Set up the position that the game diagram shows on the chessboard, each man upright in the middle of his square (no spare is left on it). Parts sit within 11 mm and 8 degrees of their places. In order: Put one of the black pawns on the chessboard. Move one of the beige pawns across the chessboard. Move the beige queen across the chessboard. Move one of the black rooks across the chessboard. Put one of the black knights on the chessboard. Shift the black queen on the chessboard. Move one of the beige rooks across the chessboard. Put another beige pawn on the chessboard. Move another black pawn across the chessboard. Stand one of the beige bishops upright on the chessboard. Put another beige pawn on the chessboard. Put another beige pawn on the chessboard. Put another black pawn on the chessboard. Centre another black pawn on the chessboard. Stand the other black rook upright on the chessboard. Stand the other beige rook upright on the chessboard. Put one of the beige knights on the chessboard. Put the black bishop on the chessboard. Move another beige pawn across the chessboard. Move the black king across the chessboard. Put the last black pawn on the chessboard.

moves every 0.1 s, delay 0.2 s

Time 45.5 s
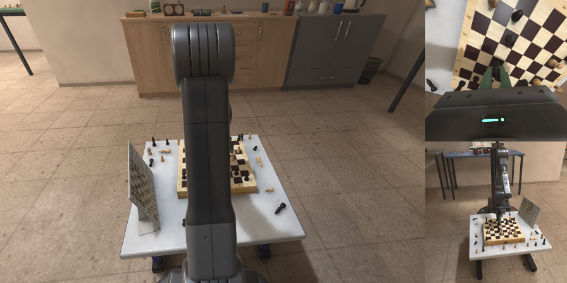C538 R506649406500600500442500582016e496525341

hold
hold
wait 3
R500489500
R500476500
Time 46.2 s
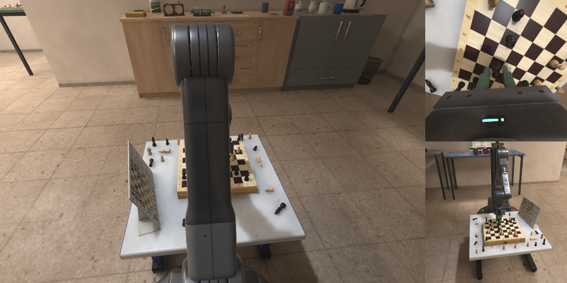C538 R506649405500600500442500582028e496525341

R504465503
R509462508
R519477518
R528497526
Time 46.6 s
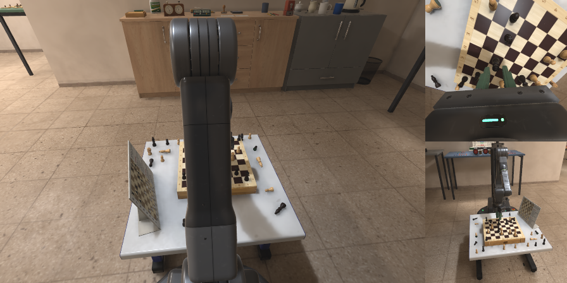C538 R508638407500600500442500581028e497521334

R529512526
R524517522
R515516514
R507513506
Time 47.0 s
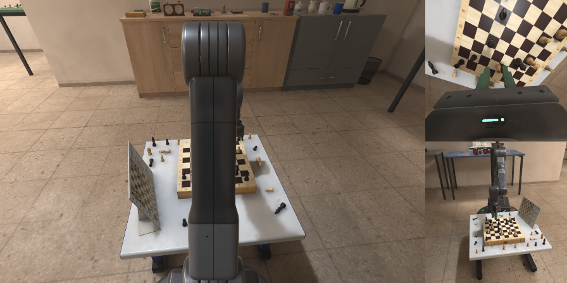C538 R519637417499600500442500582028e502527344

R502507501
hold
hold
R500509500
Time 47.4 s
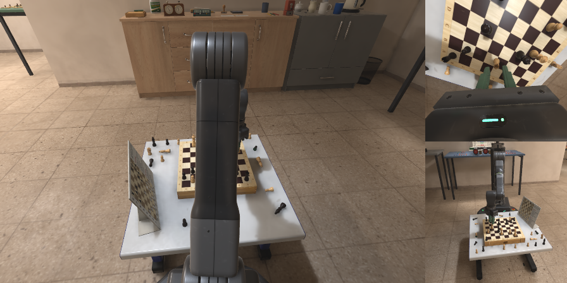C538 R522642420500600500442500582028e503529347

R500519500
R500519500
R500513499
R500506500
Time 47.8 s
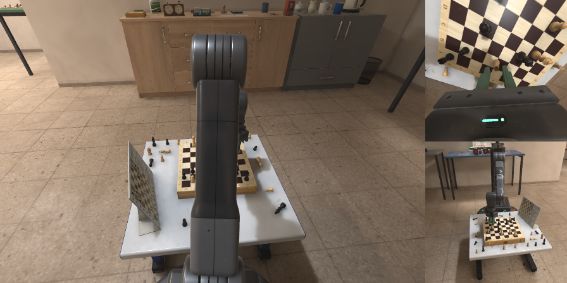C538 R522648420500600500442500582028e503531351

hold
hold
R499499499500500500480
hold
